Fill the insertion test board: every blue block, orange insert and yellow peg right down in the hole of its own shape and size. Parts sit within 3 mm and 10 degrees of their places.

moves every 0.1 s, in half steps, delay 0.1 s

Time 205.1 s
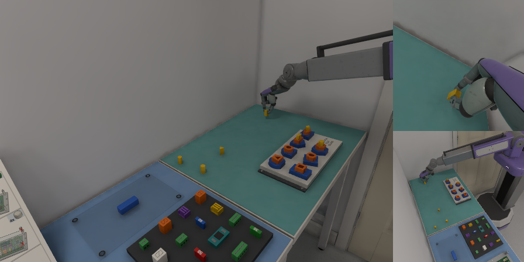C529 R575621514499600500451500587000t515537621i516561622m507531573r492528566l483531557e602564469

hold
Rt502514494m500501498r500501498
hold
R502488496501496498500
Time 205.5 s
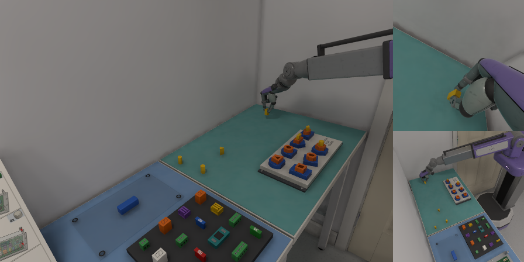C529 R575621514500600500451500587000t515537622i516561622m507532571r492528564l483531557e602563469

R500468491501490498500
R499454470502480501500
R500452442501470503500
R502462411500460500500
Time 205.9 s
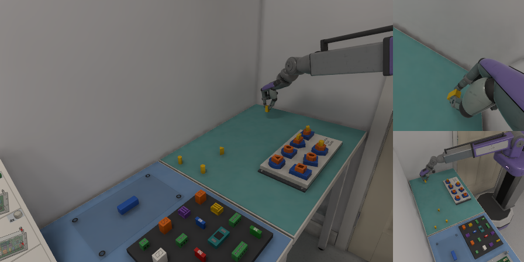C529 R575613509500600501440499580000t515537621i516561622m507533570r493529564l483531557e604557465

R504474390500454500500
R504486379499448502500
R504494377499442502500
R500496379499438502500
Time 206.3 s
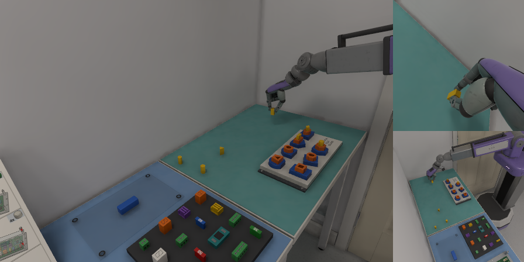C529 R575610489499600502420498560000t515537621i516561622m507533570r493529564l483531557e609554454

R500498384499438502500
R503500383499436502500
R502506376499434502500
R500506370496434503500
